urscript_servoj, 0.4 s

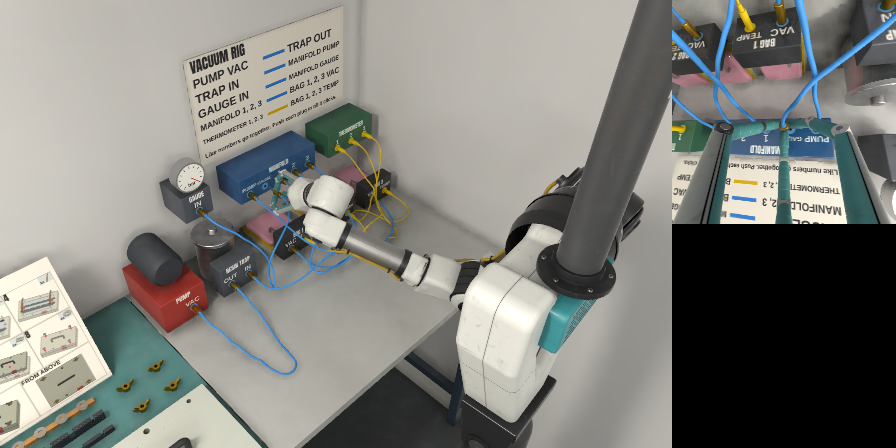R joints 23 11 -25 93 -19 -63 -17, 764 -237 198, 83 -22 -51, 46 78 41, 12, tips 0 -13 199, 11 8 199, -9 5 199. Torso joints 533. Base. Camera -149 555 1101, 51 -57 -64, -74 -67 0
servoj([0.3984, 0.1889, -0.4281, 1.6201, -0.3386, -1.1056, -0.3047])
rq_move(238)
set_thumb([0.000, -0.013, 0.199])
set_index([0.011, 0.008, 0.199])
set_middle([-0.009, 0.005, 0.199])
set_torso([0.533])
set_base([0.000, 0.000, 0.0000])

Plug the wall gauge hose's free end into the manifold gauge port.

servoj([0.3927, 0.2042, -0.4275, 1.6218, -0.3178, -1.0721, -0.3161])
rq_move(255)
set_thumb([0.000, -0.007, 0.197])
set_index([0.004, -0.001, 0.196])
set_middle([-0.007, 0.005, 0.199])
